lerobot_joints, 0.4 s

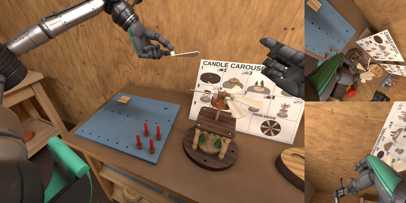R joints 78 50 -73 120 -27 -16 -139, 493 44 425, 0 90 44, 98 9 -19, 14, tips 15 26 124, 15 68 125, 6 43 75, -10 40 66, -22 39 59. L joints 133 73 -111 87 132 -81 106, 506 286 374, 15 -96 -24, -22 -27 94, 0, tips 16 -37 124, 17 -54 126, 6 -45 63, -10 -43 56, -22 -42 51. Torso joints 286. Base. Head 36 32. Camera 109 53 507, 64 50 -58, 59 -80 -5
{"right_j1.pos": 78.0, "right_j2.pos": 49.5, "right_j3.pos": -73.4, "right_j4.pos": 119.9, "right_j5.pos": -26.5, "right_j6.pos": -16.1, "right_j7.pos": -138.7, "right_grip.pos": 15, "right_thumb_x.pos": 15.0, "right_thumb_y.pos": 26.3, "right_thumb_z.pos": 124.1, "right_index_x.pos": 14.8, "right_index_y.pos": 67.6, "right_index_z.pos": 125.5, "right_middle_x.pos": 6.4, "right_middle_y.pos": 43.4, "right_middle_z.pos": 74.5, "right_ring_x.pos": -10.0, "right_ring_y.pos": 40.4, "right_ring_z.pos": 66.1, "right_little_x.pos": -21.6, "right_little_y.pos": 39.0, "right_little_z.pos": 59.4, "left_j1.pos": 132.9, "left_j2.pos": 72.8, "left_j3.pos": -110.7, "left_j4.pos": 87.4, "left_j5.pos": 132.4, "left_j6.pos": -80.7, "left_j7.pos": 106.0, "left_grip.pos": 0, "left_thumb_x.pos": 16.0, "left_thumb_y.pos": -37.2, "left_thumb_z.pos": 124.2, "left_index_x.pos": 16.6, "left_index_y.pos": -54.1, "left_index_z.pos": 125.8, "left_middle_x.pos": 6.2, "left_middle_y.pos": -45.4, "left_middle_z.pos": 62.5, "left_ring_x.pos": -10.3, "left_ring_y.pos": -43.1, "left_ring_z.pos": 55.7, "left_little_x.pos": -22.2, "left_little_y.pos": -42.0, "left_little_z.pos": 50.6, "t1.pos": 285.5, "forward.pos": 0.0, "left.pos": 0.0, "turn_left.pos": 0.0, "pan.pos": 36.5, "tilt.pos": 31.9}

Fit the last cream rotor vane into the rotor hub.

{"right_j1.pos": 78.5, "right_j2.pos": 32.6, "right_j3.pos": -73.7, "right_j4.pos": 117.4, "right_j5.pos": -11.6, "right_j6.pos": -38.6, "right_j7.pos": -131.0, "right_grip.pos": 15, "right_thumb_x.pos": 14.8, "right_thumb_y.pos": 26.1, "right_thumb_z.pos": 124.2, "right_index_x.pos": 15.1, "right_index_y.pos": 67.9, "right_index_z.pos": 124.8, "right_middle_x.pos": 6.3, "right_middle_y.pos": 44.0, "right_middle_z.pos": 74.0, "right_ring_x.pos": -10.0, "right_ring_y.pos": 40.4, "right_ring_z.pos": 66.3, "right_little_x.pos": -21.3, "right_little_y.pos": 39.0, "right_little_z.pos": 59.8, "left_j1.pos": 132.9, "left_j2.pos": 72.8, "left_j3.pos": -110.7, "left_j4.pos": 87.4, "left_j5.pos": 132.5, "left_j6.pos": -80.7, "left_j7.pos": 105.9, "left_grip.pos": 0, "left_thumb_x.pos": 17.9, "left_thumb_y.pos": -48.3, "left_thumb_z.pos": 120.8, "left_index_x.pos": 17.9, "left_index_y.pos": -42.4, "left_index_z.pos": 120.8, "left_middle_x.pos": 6.2, "left_middle_y.pos": -45.5, "left_middle_z.pos": 62.6, "left_ring_x.pos": -10.6, "left_ring_y.pos": -42.5, "left_ring_z.pos": 55.5, "left_little_x.pos": -21.8, "left_little_y.pos": -42.0, "left_little_z.pos": 50.5, "t1.pos": 285.5, "forward.pos": -0.1, "left.pos": 0.0, "turn_left.pos": 0.0, "pan.pos": 36.5, "tilt.pos": 31.9}
